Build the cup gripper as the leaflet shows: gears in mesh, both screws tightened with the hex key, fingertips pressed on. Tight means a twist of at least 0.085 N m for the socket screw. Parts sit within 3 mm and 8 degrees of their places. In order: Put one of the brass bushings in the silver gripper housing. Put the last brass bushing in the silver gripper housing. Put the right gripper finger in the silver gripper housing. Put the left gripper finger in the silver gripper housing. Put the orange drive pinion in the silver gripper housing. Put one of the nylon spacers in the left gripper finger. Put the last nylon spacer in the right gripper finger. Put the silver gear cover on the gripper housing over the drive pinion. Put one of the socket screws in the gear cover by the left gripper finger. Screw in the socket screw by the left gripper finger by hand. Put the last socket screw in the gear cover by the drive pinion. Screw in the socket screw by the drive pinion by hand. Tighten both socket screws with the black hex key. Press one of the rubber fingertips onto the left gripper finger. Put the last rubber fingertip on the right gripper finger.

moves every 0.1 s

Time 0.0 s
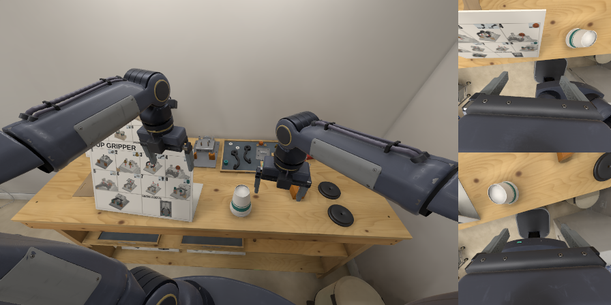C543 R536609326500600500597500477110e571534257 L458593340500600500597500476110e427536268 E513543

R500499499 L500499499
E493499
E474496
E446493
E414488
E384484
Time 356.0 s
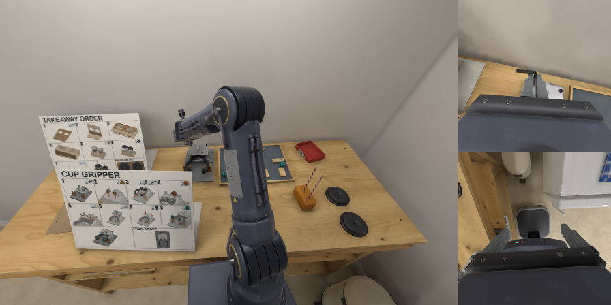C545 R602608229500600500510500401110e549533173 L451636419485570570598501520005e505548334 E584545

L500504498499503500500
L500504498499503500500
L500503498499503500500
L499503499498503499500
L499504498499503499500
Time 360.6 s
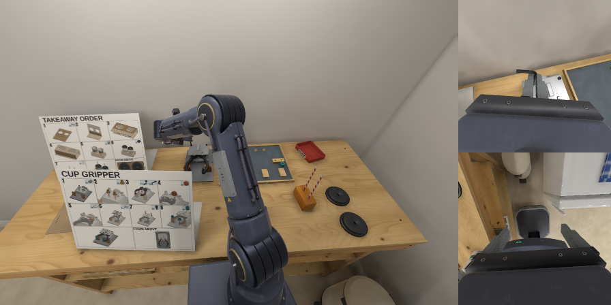C545 R602608229500600500510500401110e549533173 L451636419518570569597500474005e495555339 E584545

L500503498499503500500
L499504498499504500500
L500503498499504501500
L500503498499503501500
L500503499498503501500
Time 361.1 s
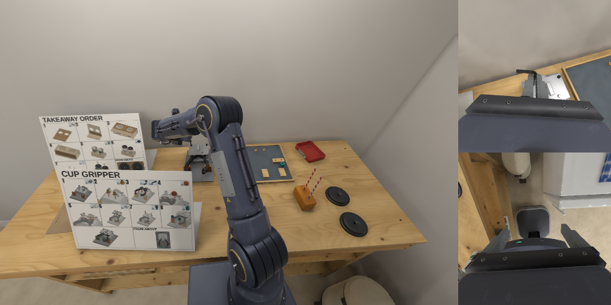C545 R602608229500600500510500401110e549533173 L451636418522570568595501469005e494556340 E584545

L500504498499503500500
L500503498499504500500
L500503498499504500500
L499503499498504500500
hold
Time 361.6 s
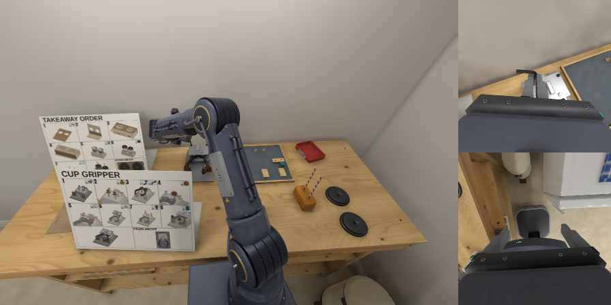C545 R602608229500600500510500401110e549533173 L451636418526570567593500463005e492558341 E584545

hold
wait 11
L500503499499501501500
L500503499499502501500
L500504499499503500500
L500504498500504500500
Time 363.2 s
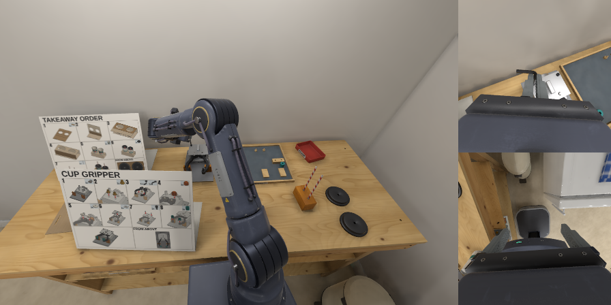C545 R602608229500600500510500401110e549533173 L451636419528570565592500460005e491558341 E584545

L499503499499504500500
L500503498499503501500
L500503498499503501500
L500503499499503501500
L500503498499504500500
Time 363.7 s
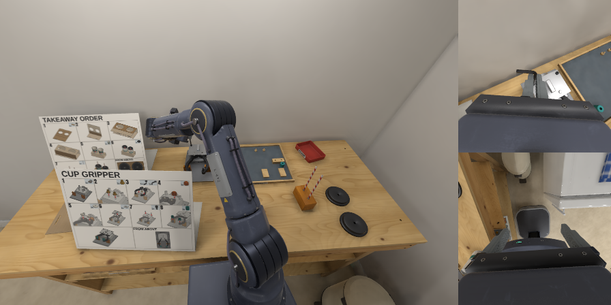C545 R602608229500600500510500401110e549533173 L451636419532570564589501454005e490560342 E584545

L499503499499504500500
L499503499499504500500
L499503498499503500500
L500503498500503501500
L500503498499503501500
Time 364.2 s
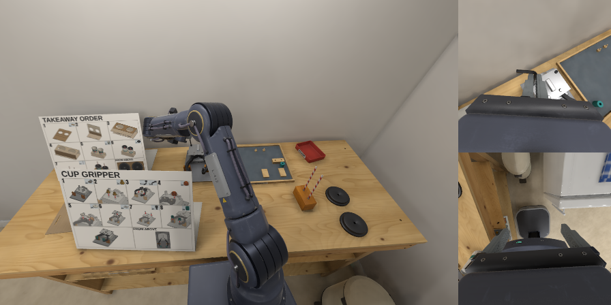C545 R602608229500600500510500401110e549533173 L451636418536570562586500449005e488561343 E584545

L500503498499503501500
hold
hold
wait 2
L500501498e503503504
L500500498
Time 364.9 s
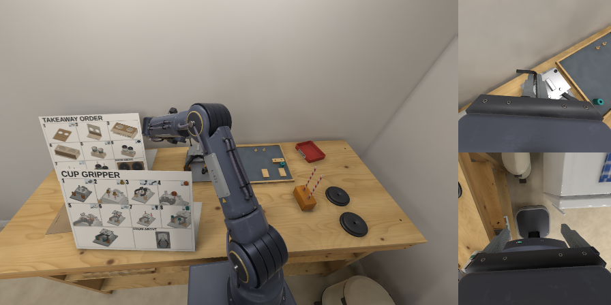C545 R602608229500600500510500401110e549533173 L451636418538570561584501447005e488562343 E584545

L500498499
L499497498499497500500
L499495499499494500500
L499496499499489500500
L499497499499486500500
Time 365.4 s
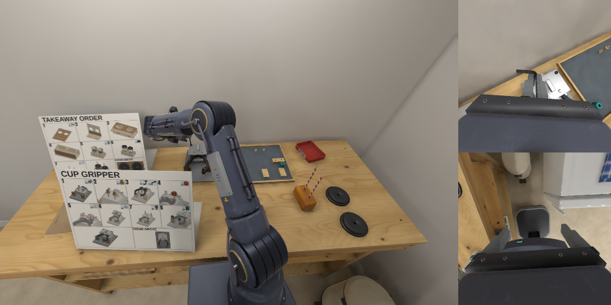C545 R602608229500600500510500401110e549533173 L451635418533571563589500454005e491560342 E584545

L500498499500485500500
L500498500500485500500
L500499499500484500500
L499500499500484500500
L499499500500484500500
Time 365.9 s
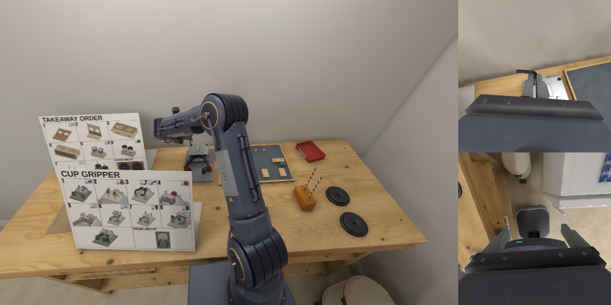C545 R602608229500600500510500401110e549533173 L451635418514571569598500480005e498554339 E584545

L500499500500484500500
L500499500500484500500
L499499499500485500500
L499499500499484500500
L499499499500484500500
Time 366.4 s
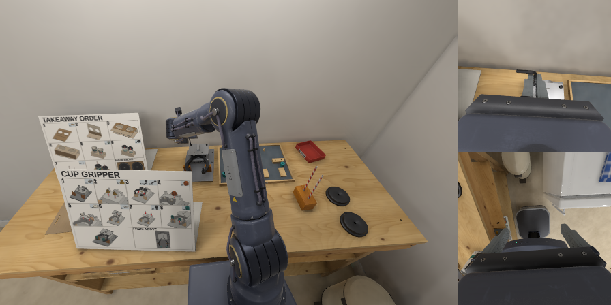C545 R602608229500600500510500401110e549533173 L450635419497571570600500505005e504550336 E584545

L500499499500484500500
L500499499500485500500
L500498500499484500500
L500499499499484500500
L499498499500486500500
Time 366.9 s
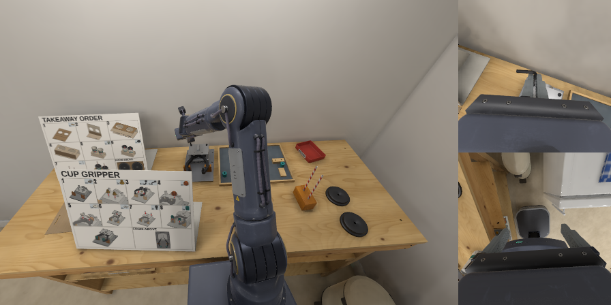C545 R602608229500600500510500401110e549533173 L451635419476572565594500535005e509548335 E584545

L499499499500488500500
L499499499500491500500
L500499500500495500500
L499499499501498500500
hold
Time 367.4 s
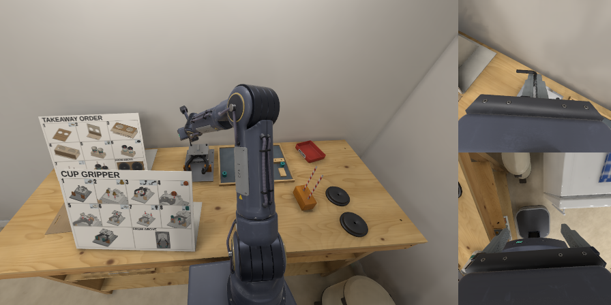C545 R602608229500600500510500401110e549533173 L450635419467572562588500548005e512548335 E584545

L499499498
L500499499500500500500
hold
hold
hold
L500499498
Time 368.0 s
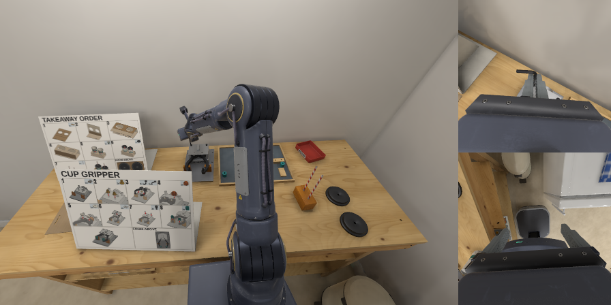C545 R602608229500600500510500401110e549533173 L450635419467571562588500548005e512548335 E584545

L501500497
hold
hold
L500499499
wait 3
L500500499
L500501499
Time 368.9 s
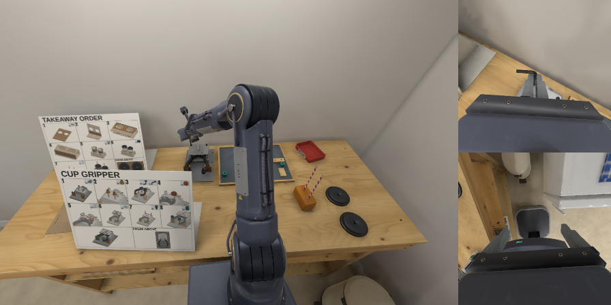C545 R602608229500600500510500401110e549533173 L451635419467571562588500548005e512547335 E584545

L500502499
L499502499
hold
L499501499
hold
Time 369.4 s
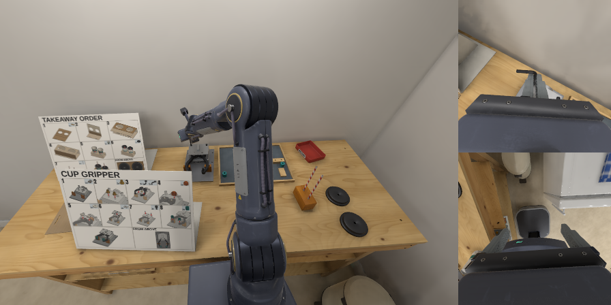C545 R602608229500600500510500401110e549533173 L451636419467571562588499548005e512548335 E584545

L499501499
hold
hold
L499501498
L500501498
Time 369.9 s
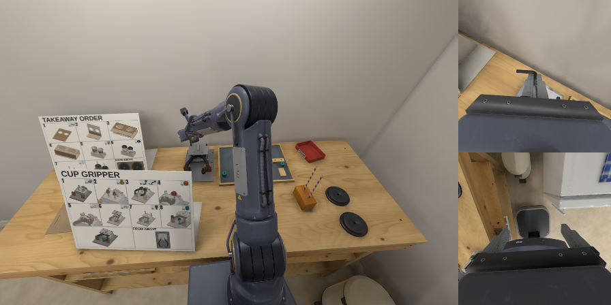C545 R602608229500600500510500401110e549533173 L451636419467571562588499548005e512548335 E584545

L500501499
hold
hold
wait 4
L499502499
L499502499499502500500
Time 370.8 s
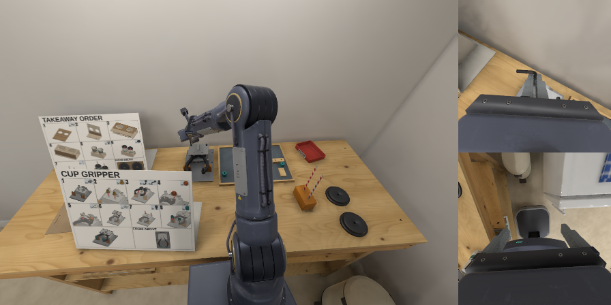C545 R602608229500600500510500401110e549533173 L451636419467571562588499548005e512548335 E584545

L500503499499503500500
L500503499499504500500
L500503499500504500500
hold
L500503499499503500500
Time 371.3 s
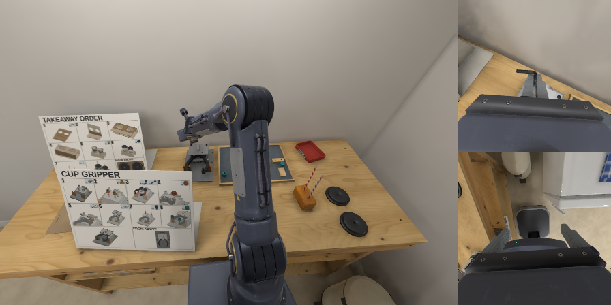C545 R602608229500600500510500401110e549533173 L451636419470571564590499543005e510547335 E584545

L500504499499504500500
L499503499499504499500
L499503499499504499500
L499504499499504500500
L499504499500503500500
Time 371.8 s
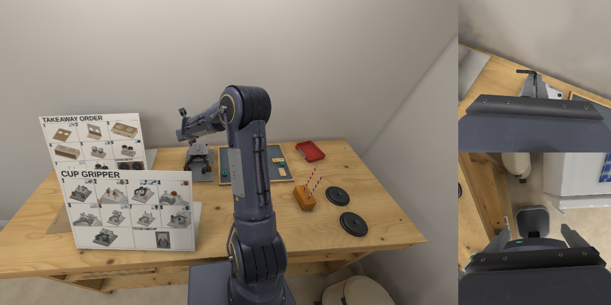C545 R602608229500600500510500401110e549533173 L451636419475571566593499536005e508548335 E584545

L499504499499503500500
L500503499499503500500
L499503499499504500500
L500504499499504500500
L499503499499504500500
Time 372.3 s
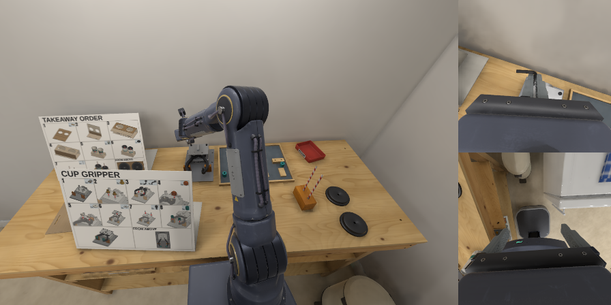C545 R602608229500600500510500401110e549533173 L451636419479571567595499530005e507548335 E584545

L500503499499503500500
L500504499499503500500
L500503499499503500500
L499504499499504500500
L499504499499504500500
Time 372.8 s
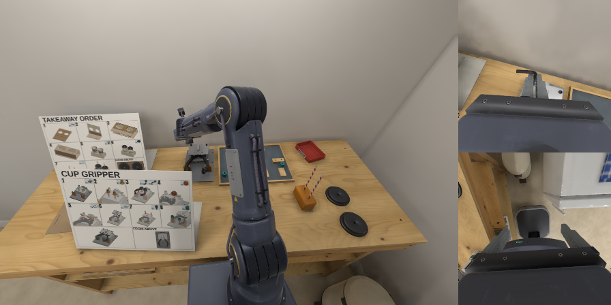C545 R602608229500600500510500401110e549533173 L451636419483571568597499524005e506548335 E584545

L499504499500504500500
L499503499499503500500
L500503499499503500500
L500504499499503501500
L500504499500504501500
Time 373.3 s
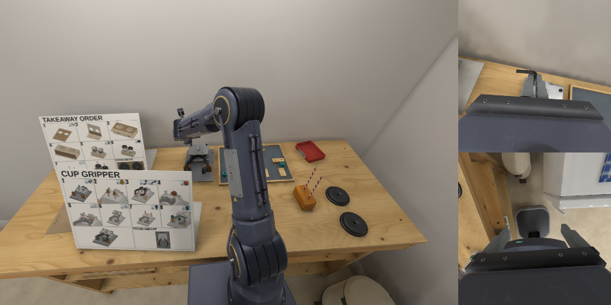C545 R602608229500600500510500401110e549533173 L451636419487571569598500519005e505549335 E584545

L500504499499504500500
L500503499499504500500
L499504499499504500500
L500503499499503500500
L500503499499503500500
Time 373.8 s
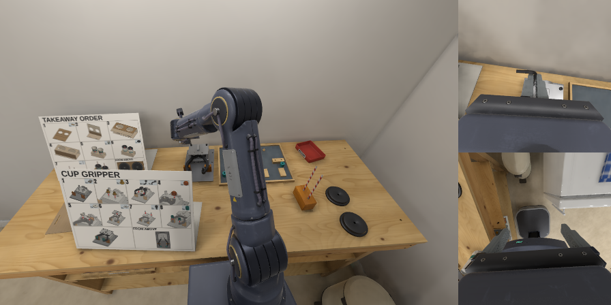C545 R602608229500600500510500401110e549533173 L451636419491571570599500513005e504549336 E584545

L499503499499504500500
L499504499499504500500
L499503499499503500500
L499503499499503500500
L499504499499504500500
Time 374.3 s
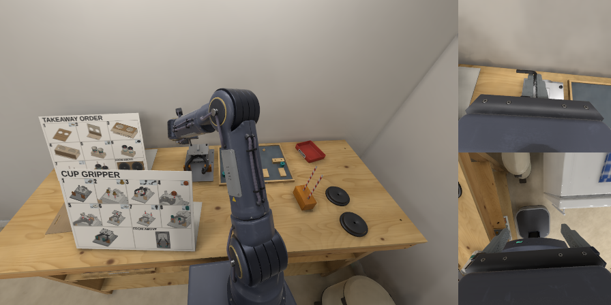C545 R602608229500600500510500401110e549533173 L451636419495571570600499507005e502550336 E584545

L499504499500504500500
L500504499500503501500
L500503499499503501500
L499503499499504500500
L499503499499504500500
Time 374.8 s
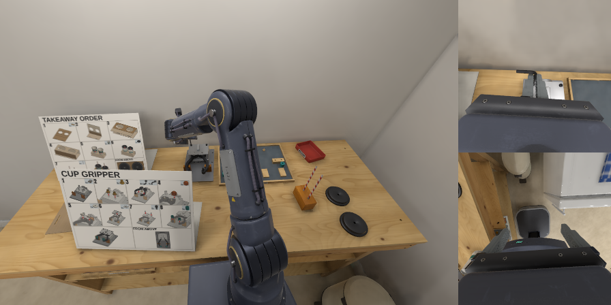C545 R602608229500600500510500401110e549533173 L451636419501571571600499500005e501551337 E584545

L499504499499503500500
L500504499499503501500
L499503499499503500500
hold
hold
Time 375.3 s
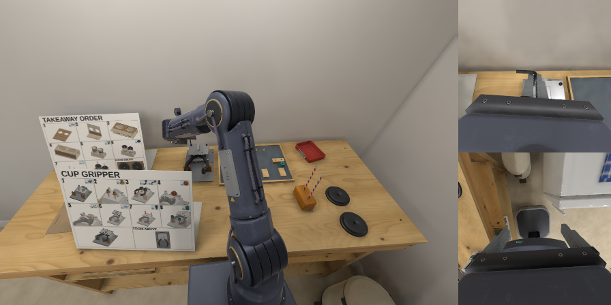C545 R602608229500600500510500401110e549533173 L451636419504571570600499496005e500552338 E584545

hold
L500503499499501501500
L500504499499502501500
L499504498500503500500
L499504498500503500500
L499504499499503500500
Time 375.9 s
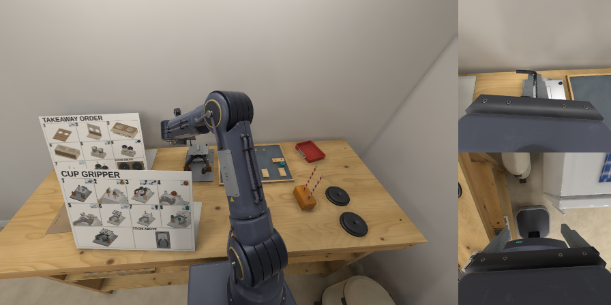C545 R602608229500600500510500401110e549533173 L451636419506570571600499493005e499552338 E584545

L500503500498504501500
L500503499499504501500
L499504499499503500500
L499503499499503500500
L499504499499503500500
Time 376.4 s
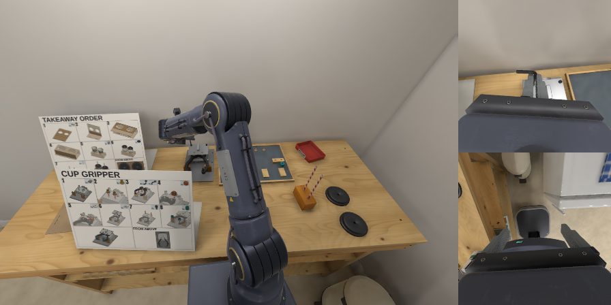C545 R602608229500600500510500401110e549533173 L451636419510571570599499487005e498553339 E584545

L499503499499504500500
L499504499499504500500
L500503499499504501500
L500503499499503501500
L499504499499503500500
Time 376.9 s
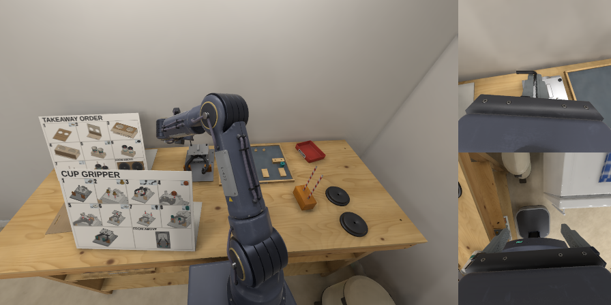C545 R602608229500600500510500401110e549533173 L451636419514571569598500481005e497554339 E584545

L499503499499503500500
L499503499499503501500
L499504499499504501500
L499504498500504500500
L499504498500503500500
